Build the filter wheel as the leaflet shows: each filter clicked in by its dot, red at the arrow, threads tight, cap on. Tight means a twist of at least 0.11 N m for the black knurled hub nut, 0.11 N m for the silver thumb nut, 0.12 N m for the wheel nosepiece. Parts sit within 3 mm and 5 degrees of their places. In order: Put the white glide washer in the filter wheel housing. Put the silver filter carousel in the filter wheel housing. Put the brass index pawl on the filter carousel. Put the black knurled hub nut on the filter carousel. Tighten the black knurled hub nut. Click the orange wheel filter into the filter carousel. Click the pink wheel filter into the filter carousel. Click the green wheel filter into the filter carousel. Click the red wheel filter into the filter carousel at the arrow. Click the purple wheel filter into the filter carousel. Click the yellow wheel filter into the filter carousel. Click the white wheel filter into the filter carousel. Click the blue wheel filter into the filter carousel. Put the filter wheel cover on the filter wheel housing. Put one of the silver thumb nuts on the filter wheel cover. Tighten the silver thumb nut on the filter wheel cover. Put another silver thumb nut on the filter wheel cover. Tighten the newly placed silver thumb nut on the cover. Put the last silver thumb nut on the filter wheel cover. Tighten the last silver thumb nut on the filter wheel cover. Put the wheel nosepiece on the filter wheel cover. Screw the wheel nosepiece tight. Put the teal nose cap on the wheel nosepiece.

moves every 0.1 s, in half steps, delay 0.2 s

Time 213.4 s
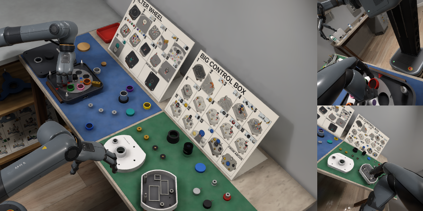C545 R470777452501600499594500534096t517487622i529606623m506607625r482607621e389734377 L423818590501600501494499600016t517477624i525434625m506456570r487460562e340790612

Lr500500503
L499498502t500499500i500500499m500500502
L499490502t500499499i500502500
L501482502t500493499i500504500
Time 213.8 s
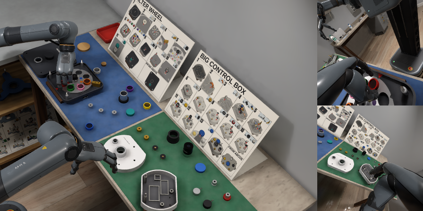C545 R470777452501600499594500534096t517487622i529606623m506607625r482607621e389734377 L423818589501600502494499600023t517480624i526425625m506456574r487460565e340790612

L501480502t500494500
L501486504t500496500i500504500
L501492502t500498500i500504500
Li500504500
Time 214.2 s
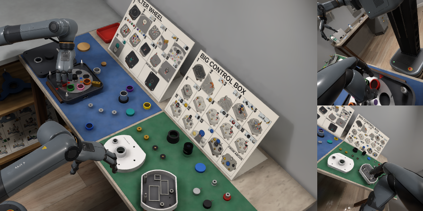C545 R470777452501600499594500534096t517487622i529606623m506607625r482607621e389734377 L423815590501600502494499600016t517475623i526428625m506456575r487460566e340789612

Lt500498500i500502500
Lt500501500
Lt500496500i500504500
hold
Lt500496500i500504500
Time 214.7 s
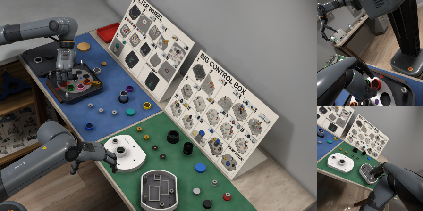C545 R470777452501600499594500534096t517487622i529606623m506607625r482607621e389734377 L423814590501600502494498600012t517473623i525433625m506456575r487460566e340788613

Lt500499500
Lt500497499i500504499m500500499
Lt499500500i500501500m500500501
Lt500499500i500501500m500500501
Lt501496499i500504499m500500499r500500499
Lt500500501i500500501m500500499r500500501
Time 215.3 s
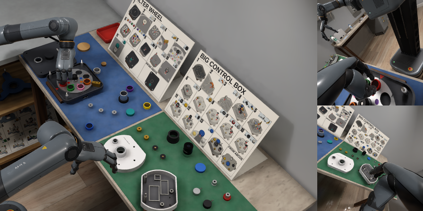C545 R470777452501600499594500534096t517487622i529606623m506607625r482607621e389734377 L423814590501600502494499600005t517469623i525438625m506456575r487460566e340788613

Lt500499500i500501500r500500501
Lt500496499i500504499m500500499r500500499
Lt499500500i500501500m500500501r500500499
Lt500501501i500498501r500500501
Lr500500501
Lt500501500i500499500
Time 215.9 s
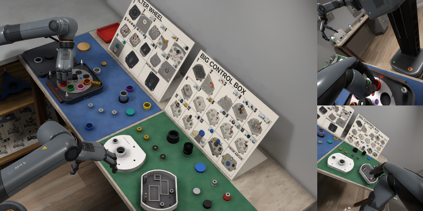C545 R470777452501600499594500534096t517487622i529606623m506607625r482607621e389734377 L423815590501600502494499600000t517466623i525442624m506456574r487460566e340788613

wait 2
L500502500
L500504500
L500506500
L500506500
L499504498
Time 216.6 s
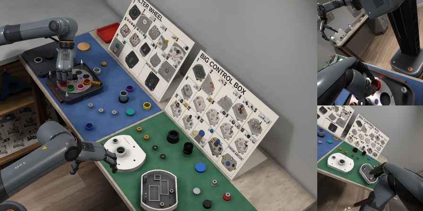C545 R470777452501600499594500534096t517487622i529606623m506607625r482607621e389734377 L423815590501600502494499600003t517467623i525440625m506456575r487460567e340788613

L499504498
L499504498
L500506500
L500508500
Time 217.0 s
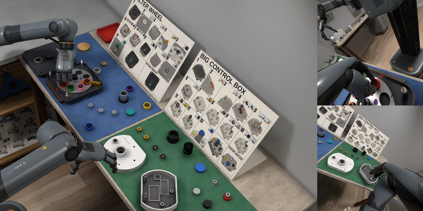C545 R470777451501600499594500534096t517487622i529606623m506607625r482607621e389734377 L423816590501600502494499600003t517468623i525440625m506456575r487460567e340789612

Li500498501
L501510502
L501512502i500497501
L501502502i500496501
hold
Li500496501
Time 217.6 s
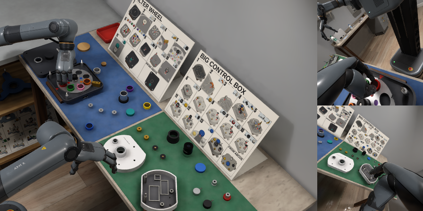C545 R469777451501600499594500534096t517487622i529606623m506607625r482607621e389734377 L423816590501600501494499600002t517468623i524442624m506456575r487460567e340789612

L500502500i500496501
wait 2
L500494500
L500486500
L500472500i500500501
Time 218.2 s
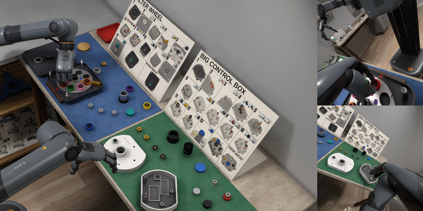C545 R470777452501600499594500534096t517487622i529606623m506607625r482607621e389734377 L423816590501600501494499600003t517468623i525440625m506456575r487460567e340789612

L503464497500498500500t500501500i500501500
L523462500500492500500
L547468505500486500500t500502500i500500499
L569484510500478500500t500503500i500498499
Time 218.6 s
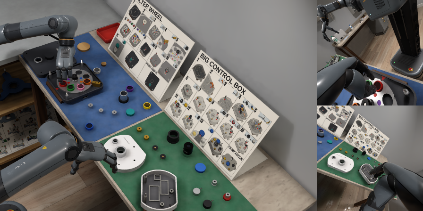C545 R470777452501600499594500534096t517487622i529606623m506607625r482607621e389734377 L423811590501600502494499600004t517468623i525438626m506456575r487460567e341787613

L584496510500474500500i500498500
L589504506500472500500t500503500i500497500
L590508502500470500500t500503500i500497500
L588508504502470499500t500504500i500496500
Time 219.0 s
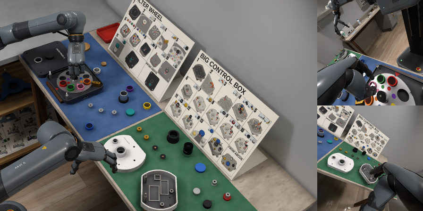C545 R470777452501600499594500534096t517487622i529606623m506607625r482607621e389734377 L437807591500600501479499598007t517470623i525437625m506456575r487460567e352786611

L590504510501470498500t500502500
L589504513501470498500t500503500i500497500
L588506511501470498500i500498500
L590506510501470498500t500504500i500497500
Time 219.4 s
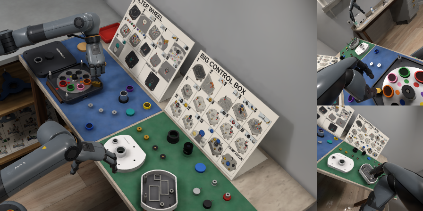C545 R470777451501600499594500534096t517487622i529606623m506607625r482607621e389734377 L456808593499600501458498591013t516474623i525433625m506456575r487460567e366784606

L592506510501472498500
L586506509501472498500t500504500i500496500
L579508509501474498500i500498500
L569514508501476498500t500503500i500497500
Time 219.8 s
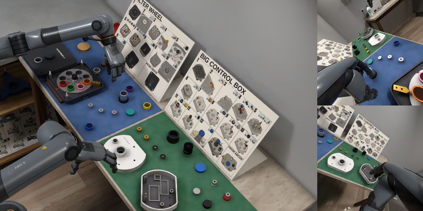C545 R470777452501600499594500534096t517487622i529606623m506607625r482607621e389734377 L476809595499600501440499580018t516478623i526430625m506456575r487460567e381779598

L555522505502480499500
L537536504502486499500t500502500i500498500
L521546502501492498500
L509548504
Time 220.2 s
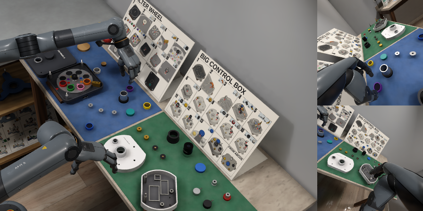C545 R470777452501600499594500534096t517487622i529606623m506607625r482607621e389734377 L490812596498600500427498568023t516481623i526426625m506456575r487460567e393772586

L502540501
L498532501502500499500
L498524499
L499514498
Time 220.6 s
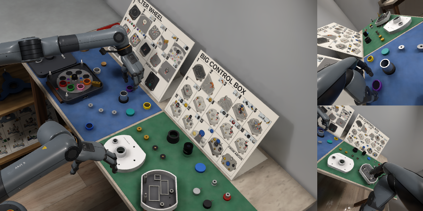C545 R470777452501600499594500534096t517487622i529606623m506607625r482607621e389734377 L493821597499600501424499566024t516482623i526425625m506456575r487460567e396772582

L500508500
L500504500
hold
hold
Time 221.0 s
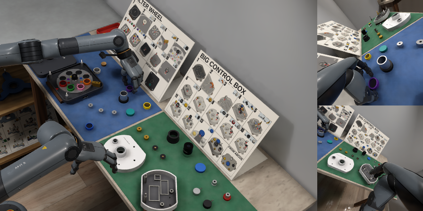C545 R470777452501600499594500534096t517487622i529606623m506607625r482607621e389734377 L493825597499600502424498565025t516482623i526425625m506456575r487460567e396774582

hold
L499500498t501497500i500503500
L499500498498500499500t500491500i499508500
Lt501498500i500502500
L500498500500500500500t500494499i499505499m500500498r500500498
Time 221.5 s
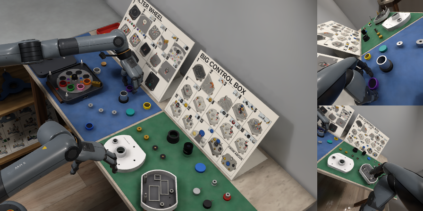C545 R470777452500600499594500534096t517487622i529606623m506607625r482607621e389734377 L493825596499600501424498565022t517480623i526427625m506456575r487460567e395774582

Lt500497500i500505500m500499500r500500499
Lm500500501r500500501
L500500500t501499500i500502499m500500501r500500501
Lt501495499i500505498m500500497r500500498
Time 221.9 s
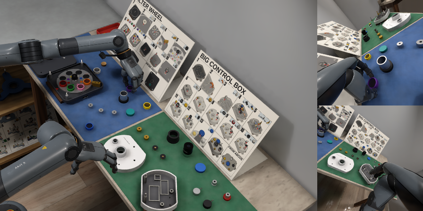C545 R470777452500600499594500534096t517487622i529606623m506607625r482607621e389734377 L493825596499600501424499565016t516476623i525432625m506456574r487460566e395775582

Lt501493498m500500497
Lt501492498i500507498m500500497r500500497
Lm500500497r500500497
Lt501493499m500500497r500500497
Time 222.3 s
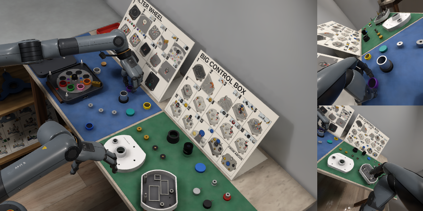C545 R470777452501600499594500534096t517487622i529606623m506607625r482607621e389734377 L493825596499600501424499565015t517475623i525432625m506456572r487460564e395774582

Lm500500497r500500497
Lm500500497r500500497
L500494500
L500486500t502493499m500500497r500499497
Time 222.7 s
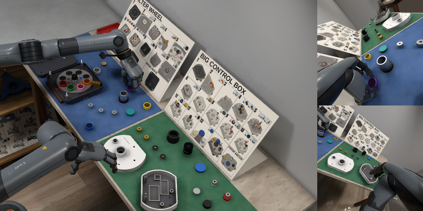C545 R470777452500600499594500534096t517487622i529606623m506607625r482607621e389734377 L493825596499600501424499565014t516475623i525433624m506456569r487460561e395774582

L498474501
L498464501m500500497
L501454502m500499498r500499499
L501444502
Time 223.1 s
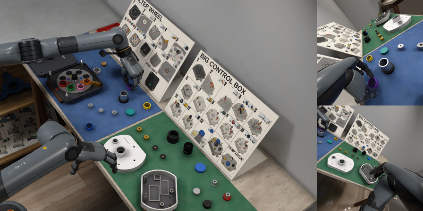C545 R470777451500600499594500534096t517487622i529606623m506607625r482607621e389734377 L493821596499600501424499566015t517475623i525433624m506456565r487459557e395774583

L484440502500506500500e481488528
L464440504500512500500
L440462508500518500500
L426484508498524501500
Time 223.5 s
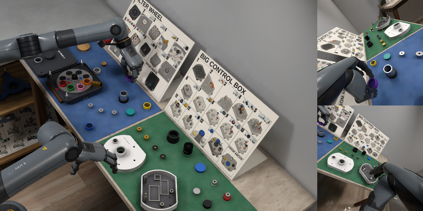C545 R470777451500600499594500534096t517487622i529606623m506607625r482607621e389734377 L491809597500600501426499568015t517475623i525433624m506455564r487458557e393771586

L419498506498528501500
L422502503498528501500
L421502501499528502500
L421498501499528502500
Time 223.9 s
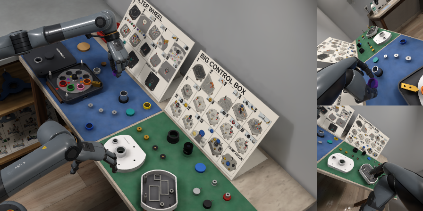C545 R470777452500600499594500534096t517487622i529606623m506607625r482607621e389734377 L475806598501600501439499580015t517475623i525433624m506455564r487458557e382777597

L430500503501530502500
L439502505498532501500
L449504502498534501500e479498512
L455504502499534502500
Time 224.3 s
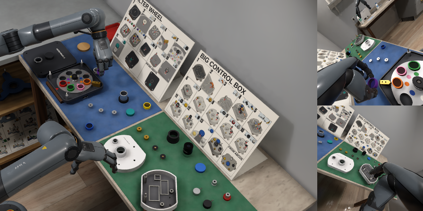C545 R470777452500600499594500534096t517487622i529606623m506607625r482607621e389734377 L460805598500600502458499591015t517475623i525433624m506455564r487458557e371781604

L459502501499534502500
L463500500501534502500e492490508
L465500501500534500500e489480513
L466500503498534501500e489476511
